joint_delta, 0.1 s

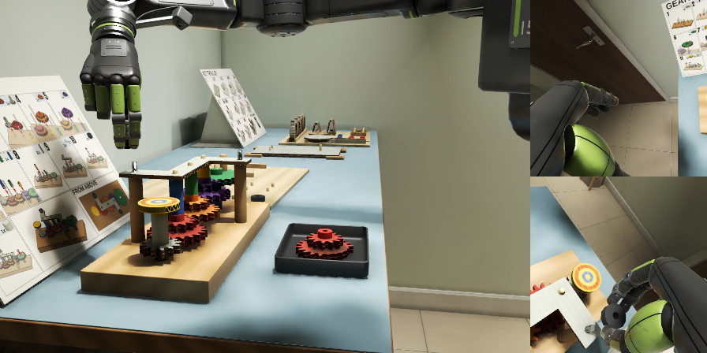R joints 82 45 -80 57 118 -78 -74, 571 -289 1007, 1 0 -100, 14 99 0, 22, tips 16 29 124, 24 66 125, 6 66 125, -10 42 56, -22 42 51. L joints 107 6 -63 96 71 -116 81, 424 -45 1273, 0 0 -100, -100 0 0, 96, tips 15 12 123, 21 -106 124, 4 -106 125, -13 -107 122, -28 -104 102. Torso joints 474. Base. Camera 665 493 1108, -35 -91 -20, -93 36 0

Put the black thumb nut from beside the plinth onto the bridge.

R501431509367500350293485t502515496i499492498m500493498r500500500l501499501
